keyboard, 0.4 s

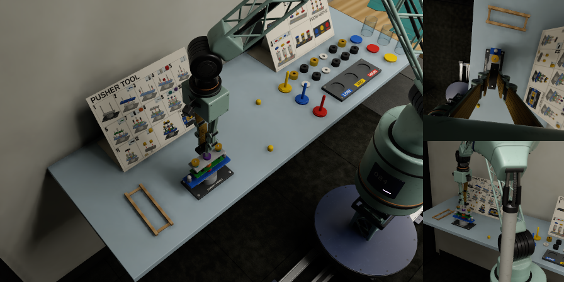R -20 996 826, 0 100 0, -66 0 75, 23. Base. Camera 1197, 0 77 64, 100 0 0

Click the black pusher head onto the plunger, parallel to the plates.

> f9 x22
